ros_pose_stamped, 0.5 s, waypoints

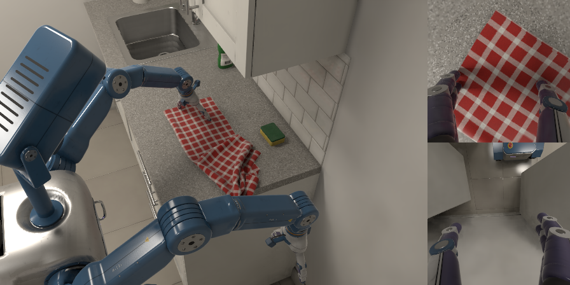R 659 -225 1015, 0 0 -100, 0 100 0, 126, tips 0 -75 146, 12 74 147, -12 74 147. L 653 568 929, 25 19 -95, 54 -84 -3, 126, tips 0 76 146, 12 -74 147, -12 -74 146. Camera 253 -686 2095, 25 65 -72, 93 -38 -2
right_pose: {position: {x: 0.6588, y: -0.2250, z: 1.0148}, orientation: {x: 0.000, y: -1.000, z: 0.000, w: 0.001}}
right_gripper: {position: 0.1261}
right_thumb: {thumb_x: 0.0000, thumb_y: -0.0749, thumb_z: 0.1456}
right_index: {index_x: 0.0115, index_y: 0.0736, index_z: 0.1467}
right_middle: {middle_x: -0.0115, middle_y: 0.0736, middle_z: 0.1467}
left_pose: {position: {x: 0.6531, y: 0.5682, z: 0.9285}, orientation: {x: -0.948, y: -0.275, z: -0.148, w: 0.059}}
left_gripper: {position: 0.1261}
left_thumb: {thumb_x: 0.0000, thumb_y: 0.0755, thumb_z: 0.1455}
left_index: {index_x: 0.0115, index_y: -0.0741, index_z: 0.1466}
left_middle: {middle_x: -0.0115, middle_y: -0.0742, middle_z: 0.1465}

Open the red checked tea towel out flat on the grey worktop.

right_pose: {position: {x: 0.6595, y: -0.2243, z: 1.0145}, orientation: {x: 0.000, y: -1.000, z: 0.000, w: 0.000}}
left_pose: {position: {x: 0.6669, y: 0.5862, z: 0.9263}, orientation: {x: -0.944, y: -0.273, z: -0.174, w: 0.068}}
left_thumb: {thumb_x: 0.0000, thumb_y: 0.0746, thumb_z: 0.1456}
left_middle: {middle_x: -0.0115, middle_y: -0.0739, middle_z: 0.1467}
